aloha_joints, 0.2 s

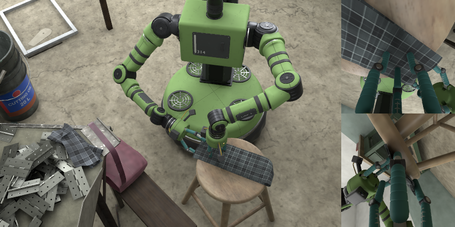R joints 27 40 -56 107 105 -17 28, 469 29 464, 37 92 -15, -5 -14 -99, 73. L joints 99 26 -110 93 98 -74 -67, 490 87 463, 0 0 -100, 74 -67 0, 41. Torso joints 272. Camera 1305 186 1872, -56 -19 -81, -23 97 -7
[1.734, 0.446, -1.922, 1.630, 1.706, -1.285, -1.171, 0.40, 0.478, 0.698, -0.970, 1.869, 1.839, -0.303, 0.489, 0.72, 0.272]

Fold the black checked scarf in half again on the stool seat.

[1.730, 0.437, -1.921, 1.630, 1.707, -1.282, -1.161, 0.40, 0.465, 0.682, -0.922, 1.840, 1.924, -0.386, 0.396, 0.72, 0.272]
